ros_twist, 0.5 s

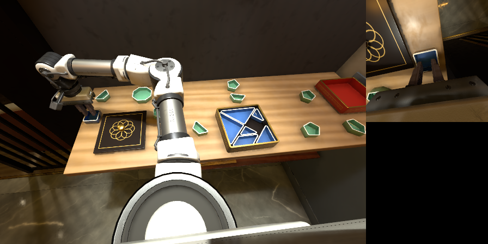R 696 350 46, 0 0 -100, 1 100 0, 22. Base. Head -6 54. Camera 243 -8 545, 59 -6 -81, -10 -99 0

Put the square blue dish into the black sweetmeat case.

twist: {linear: {x: 0.000, y: 0.000, z: -0.042}, angular: {x: 0.00, y: 0.00, z: 0.00}}
gripper: {position: 0.022}
cmd_vel: {linear: {x: 0.000, y: 0.000}, angular: {z: 0.000}}
head: {pan: 0.00, tilt: 0.00}
